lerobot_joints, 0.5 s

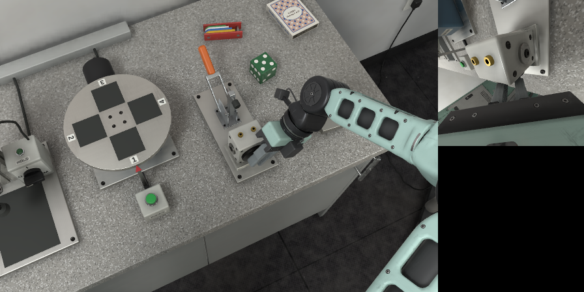R joints 28 68 58 97 -25 58 -13, 656 55 64, -42 42 -81, 58 -56 -59, 15. Torso joints 779. Camera 292 11 949, 38 14 -91, 34 -94 0
{"j1.pos": 27.8, "j2.pos": 67.7, "j3.pos": 57.6, "j4.pos": 96.8, "j5.pos": -24.8, "j6.pos": 58.2, "j7.pos": -13.3, "grip.pos": 14, "t1.pos": 779.2}

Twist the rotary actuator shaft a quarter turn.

{"j1.pos": 30.4, "j2.pos": 78.4, "j3.pos": 60.7, "j4.pos": 87.9, "j5.pos": -16.7, "j6.pos": 69.4, "j7.pos": -20.5, "grip.pos": 0, "t1.pos": 779.4}
